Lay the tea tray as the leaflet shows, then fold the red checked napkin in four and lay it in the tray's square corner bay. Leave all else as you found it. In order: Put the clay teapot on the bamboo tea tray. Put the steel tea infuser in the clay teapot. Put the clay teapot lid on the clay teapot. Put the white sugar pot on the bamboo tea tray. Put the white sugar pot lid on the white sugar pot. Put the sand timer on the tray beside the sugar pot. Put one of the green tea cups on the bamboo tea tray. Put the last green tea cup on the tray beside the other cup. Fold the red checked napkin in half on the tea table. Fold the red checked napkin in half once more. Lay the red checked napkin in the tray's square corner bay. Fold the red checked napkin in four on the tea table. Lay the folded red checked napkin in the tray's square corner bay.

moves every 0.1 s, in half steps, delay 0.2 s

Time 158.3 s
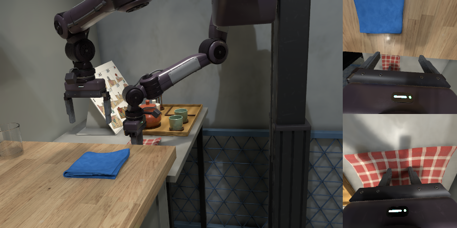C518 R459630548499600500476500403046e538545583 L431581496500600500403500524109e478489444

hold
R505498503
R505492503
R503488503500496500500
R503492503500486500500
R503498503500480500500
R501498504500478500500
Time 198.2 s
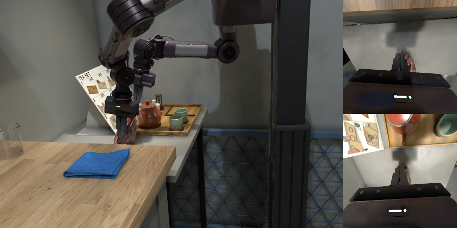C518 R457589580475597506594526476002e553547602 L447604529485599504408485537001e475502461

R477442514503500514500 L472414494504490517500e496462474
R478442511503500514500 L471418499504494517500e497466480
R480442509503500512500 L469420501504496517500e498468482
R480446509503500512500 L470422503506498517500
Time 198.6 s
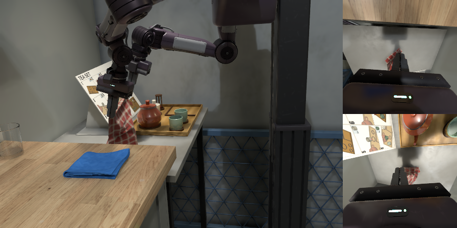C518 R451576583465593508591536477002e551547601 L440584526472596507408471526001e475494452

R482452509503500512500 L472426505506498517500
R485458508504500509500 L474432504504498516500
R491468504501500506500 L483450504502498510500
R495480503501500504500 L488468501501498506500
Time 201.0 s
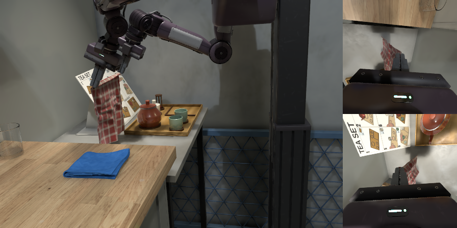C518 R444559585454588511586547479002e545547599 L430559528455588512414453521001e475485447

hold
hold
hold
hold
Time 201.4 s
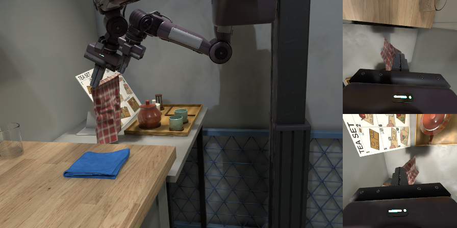C518 R444559585454588511586547479002e545547599 L430559528455588512414453521001e475485447

hold
hold
hold
hold
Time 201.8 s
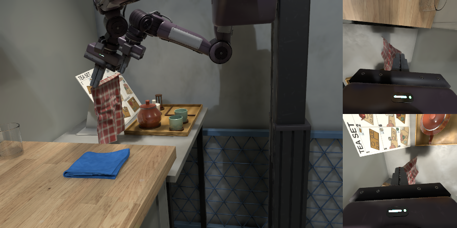C518 R444559585454588511586547479002e545547599 L430559528455588512414453521001e475485447

R514508499 L514510497
R528522495 L525522494
R541532492 L541532492
R551538490 L553538489498500500500
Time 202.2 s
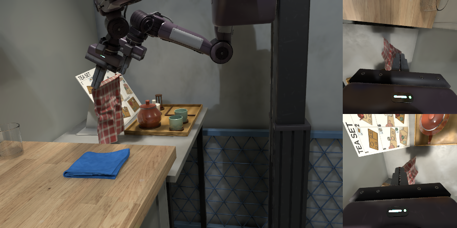C518 R446561585454588511586547479002e546547600 L432561527455588512414453521001e475485447

R557540488 L558540486
R561540487 L558540486e511514487
R560536485 L560536485
R560534485 L562532485
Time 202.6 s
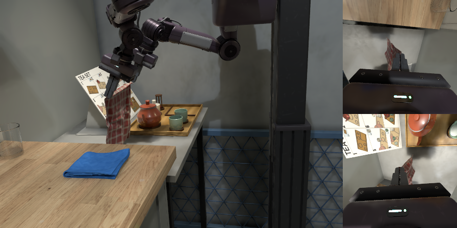C518 R457570582454588511585547479002e555545612 L443570524455588511414453522001e478490444

R562532485 L564532484
R564530484 L564530484
R562534483 L562532483
R560538483 L560536485e516514488
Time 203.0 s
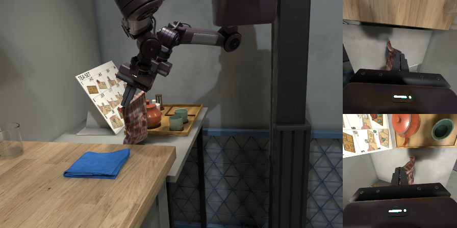C518 R471577579454588512585547479002e560538629 L456577521454588511414453522001e481493441

R556542486499500496500 L556542486499500496500e511512493
R555548489498500492500 L554546485498500492500e509514496
R554552485496500491500 L552550485498500492500e508514498
R552554487498500490500 L550552486498500492500
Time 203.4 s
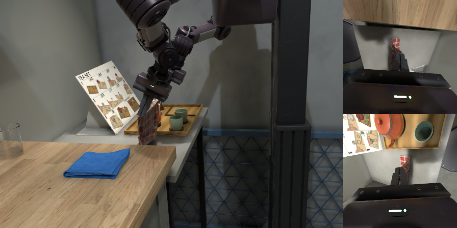C518 R483586576456589511586546478002e552527645 L469586518456589510413455522001e485497438

R549554490498500490500 L549552488498500490500
R543548490498500490500 L545548489498500490500
R533536492498500492500 L533536490499500494500
R523524494 L521520495499500496500
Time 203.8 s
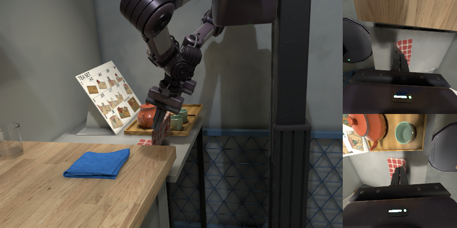C518 R494598573462592510589539478002e546523648 L480598515463592509410462523001e486501438

L510510498
R506502501
hold
hold
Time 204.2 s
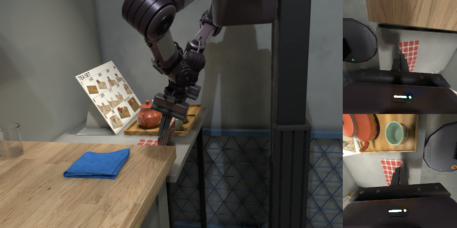C518 R497602572465593509590537477002e544522648 L483602514465593508409464523001e487503439

R502500500
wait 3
R488504501499500496500 L488504501500500498500
R470512503498500490500 L472510505498500492500
R453522509497500486500 L454518507497500488500e485502522
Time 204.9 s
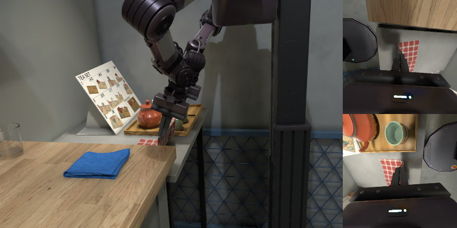C518 R498602572465593509590536477002e544522648 L483602514465593508409464523001e487503439

R440530515496500484500 L442528508496500484500e479502532
R433536514496500483500 L436534509495500481500e478506538
R435538514495502481500 L440540508495498481500e478510544
R443540512496500483500 L448542506496498483500
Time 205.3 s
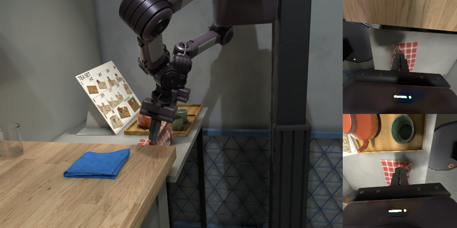C518 R488607574474596506593527477002e554533637 L474607516473596507407472524001e484503443

R451540510496500484500 L456542506496500483500
R457538508497500486500 L464540505496500484500
R465538507497500486500 L468536506497500488500
R469536508497500488500 L472538505496500491500
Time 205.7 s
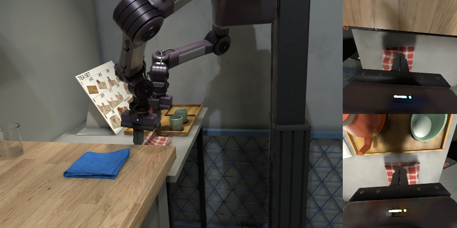C518 R474616576488599503596513476002e546541623 L461616518488599503404487524001e480506453

R470536505498500490500 L474538502496500491500
R477530506498500492500 L478528501498500492500
R485520506499500494500 L484518502499500494500
R494508501
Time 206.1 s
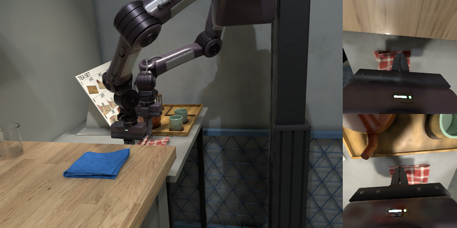C518 R467625577498600500597502476002e536541616 L454625519497600501403497524001e478510463

L502500500
hold
R502498501
R500500502502500500524 L501500498500500500524
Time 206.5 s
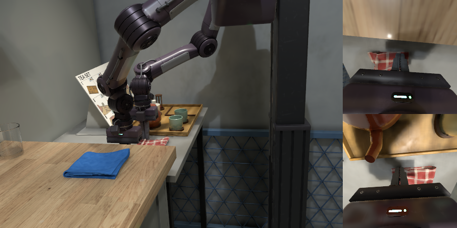C518 R464628578500600499597499476002e532540615 L452628519499600500403499524001e478511466

hold
R502498500500500500500
L502498500
hold
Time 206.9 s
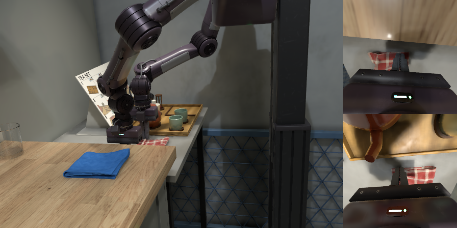C518 R464628578501600500597499476002e532540614 L452628519499600500403499524001e478512466

hold
R498498500 L499498502
R487496505 L486496503
R473492509500500502500 L475492508500502498500
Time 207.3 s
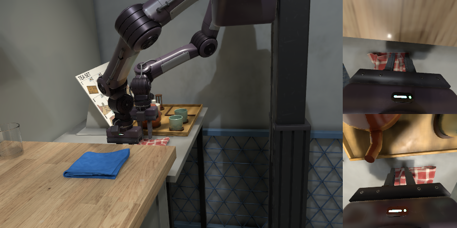C518 R464628578501600500597499476026e532540615 L452628519499600500403499524025e478512466

R468480506 L470480511
R471464501 L475464514
R487442491 L493442514
R502428483 L511430512
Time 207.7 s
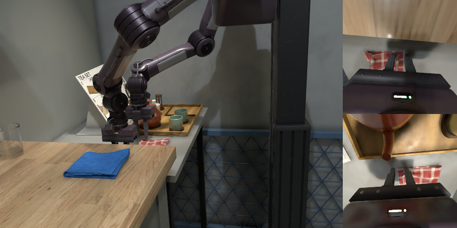C518 R459626579500600500597500476026e528539614 L447626521500600500403501525025e477511470

R509440486 L514442509
R508464490 L512464505e491482498
R505484495 L505484503
L500494502
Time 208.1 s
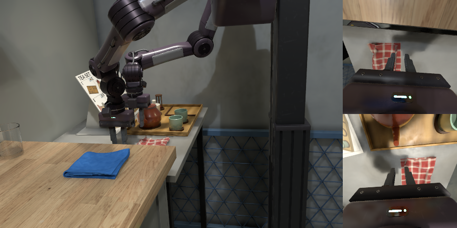C518 R458613577499600500597501476026e528540610 L447613523500600500403500525025e475505466

hold
hold
hold
hold
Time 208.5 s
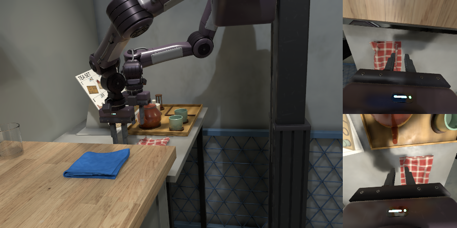C518 R458612576500600500597500476026e528540609 L447611524500600500403500525025e474504466

R503498497 L503500497
R505498497 L504500499
R503498497
hold
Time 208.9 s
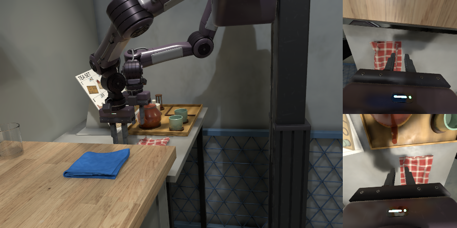C518 R458611576500600500597500476026e528540609 L447611524500600500403500525025e474504466

hold
hold
R514506497 L512508497
R527516493500502500506 L523518492500500500505
R547530489 L540530486
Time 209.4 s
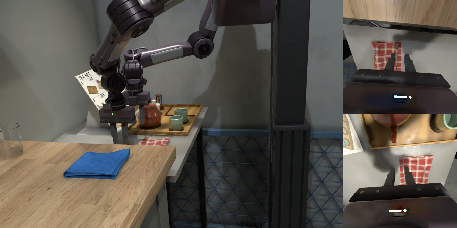C518 R458611576500600500597500476026e528540609 L448611524500600500403500525025e474504466

R558542486500500500509 L550540484500498502507
R551544488 L542544486
R535538492 L529540491
R517530496 L514532497
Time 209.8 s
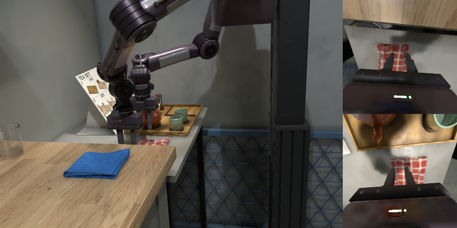C518 R467618573500600500597500475032e535542612 L455618521500600500403500524032e477507463

R506524501500500500532 L504522501500500500531
R502514500 L500512500
R502506500500500500540 L502506500500500500540
R504504499500500500535 L506504499500500500533
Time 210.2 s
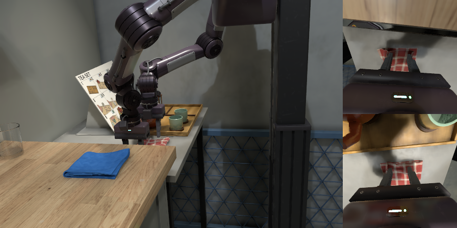C518 R472625572500600500597500475042e537542614 L459625520500600500403500524039e479511464

R508504498 L508504498
R510506500 L506506499
R508508498 L506508499
R506510499 L506510501
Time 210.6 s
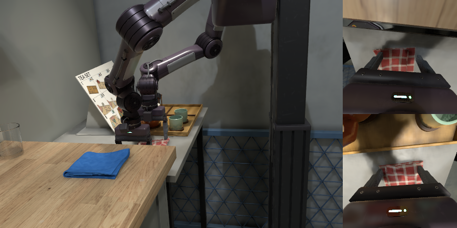C518 R472627572501600500597500475099e537542614 L459627520500600500403500524094e479512464

R504506499500500500487 L504506499500500502487
R502488501 L504486499
R501468496499500502490 L503468503502500500460
R491462471493500504460 L505464530508500498460
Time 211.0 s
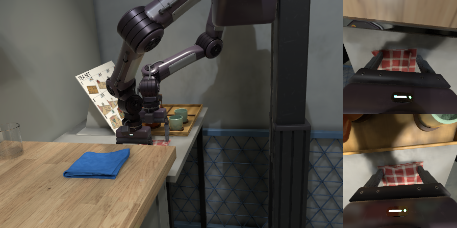C518 R473629572501600500597499475099e538542615 L460629520500600500403500524094e480513465

R481470447486500503460 L511470555516500496460e492492508
R477486440483500504460 L513486563517500496500
R479504447484500504460 L509504553516500496500
R488516468490500502460 L506516534510500498500
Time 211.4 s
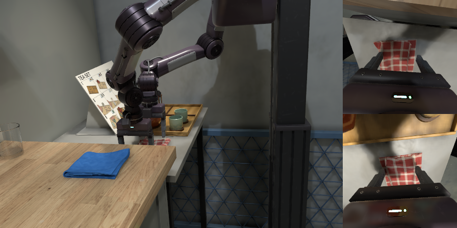C518 R471622566498600495597500475088e538543612 L461623526501600506403499524094e479511463

R497520488 L505520513504500499480
R504516499498500500516 L502514501
R504508501500500500540 L504506499500500500530
R504504499500500500540 L504504499
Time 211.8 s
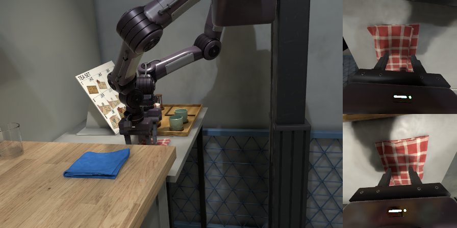C518 R467625558497599487597500475048e535543610 L462625534503599513403500524061e479513467

R506504499500500502540 L506506499
R508508498500500502540 L506508499
R510510500500500500540 L506508499
R506508501 L506508499
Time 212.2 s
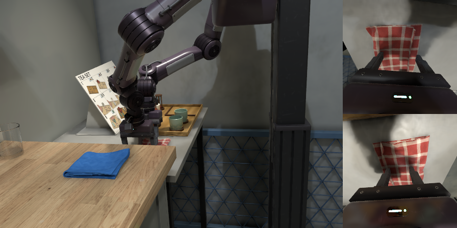C518 R468627558497599487597500475060e535543610 L463627534503599513403500524091e480514467

R504504501 L504506499
R502486500 L502486500
R502462500 L502462500
R502438500 L502438500
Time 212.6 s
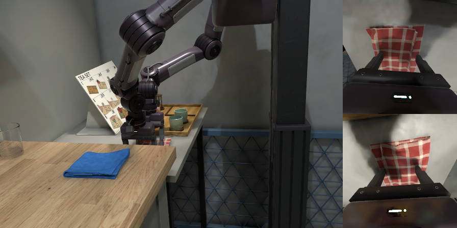C518 R469629558497599487597500475093e536543610 L463629534503599513403500524091e480515468

R504426499 L502426500
R502440500 L502438500
R502462500 L502462500
R502482500 L502482500
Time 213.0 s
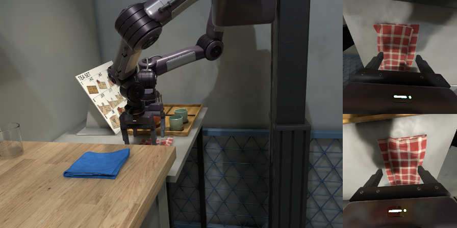C518 R469617558496599487597500475100e538544609 L463617534503599514403500524091e479510462

Le495492505
hold
hold
hold
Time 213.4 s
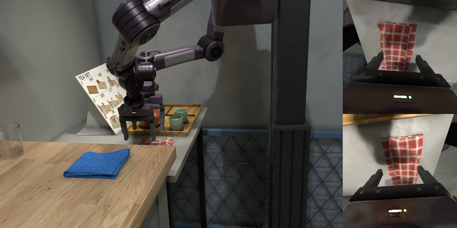C518 R469612558497599487597500475100e538544607 L463612534503599513403500524091e478508461

hold
hold
L500500502
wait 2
R502498500
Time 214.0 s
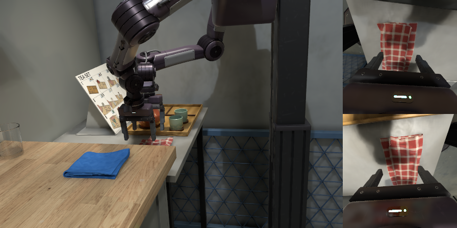C518 R469612558497599487597500475100e538544607 L463612534503599513403500524091e478508461

hold
R506506499500500500478 L505506497500500500478
R516522496 L515520494
R519538495498500500463 L519536493500502500465
R517546496 L519546495
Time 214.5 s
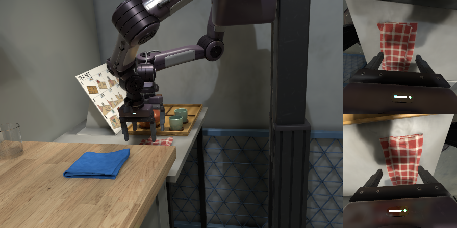C518 R470613558497599487597500475100e538544608 L464613534503599514403500524091e478508461

R512548499 L514548497
R506544501 L506544499
R502534500 L502536501
R502528500 L502528500
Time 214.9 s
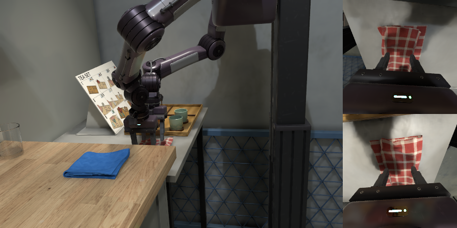C518 R473624557497599486597500475063e540543611 L467624533504599513403500525056e480512463

R502518500500498502540 L502516500500500502540
R502506501500500502540 L502506500500500502540
R502498500500500500540 L502500500500500500540
R502498500500500500540 L502498500500500500540
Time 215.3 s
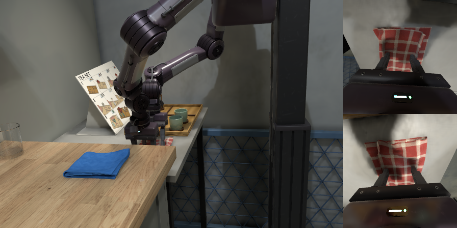C518 R473629557496599486597500476063e538543611 L467629533503599513403500525056e481515465

R500498500500500500540 L502498500500500500532
R502500500500500500527
hold
hold
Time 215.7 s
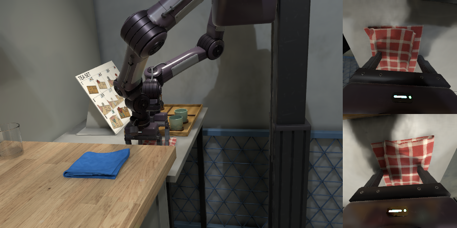C518 R473629557497599486597500476105e538543611 L467629533503599513403500525104e481516465

R502488501500500500489 L502488500500500500489
R502470501 L502472500
R506462515504500499464 L497462486496500501465
R516464541512500497500 L490462459488500503500
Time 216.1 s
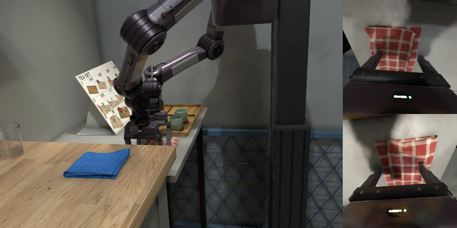C518 R473627557497599486597500476110e539543611 L467627533503599513403500525104e481515465

R522478558517500496465 L486476442483500504460e488476486
R521496563517500496500 L486498442483500504468e491484496
R517516545514500497500 L490516457486500503500
R509530520 L498530482
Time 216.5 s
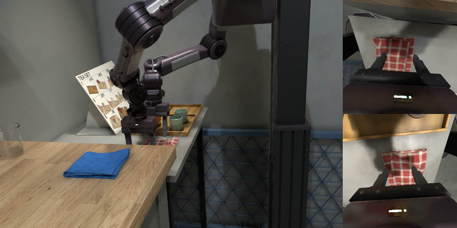C518 R476621566499600496597500476060e542543613 L464621523501600504403500525067e479510461

R503534505 L501534498
R500528502 L502528500
R500518500500500500540 L502516500500500502540
R502508500500500500540 L502506500500500502540
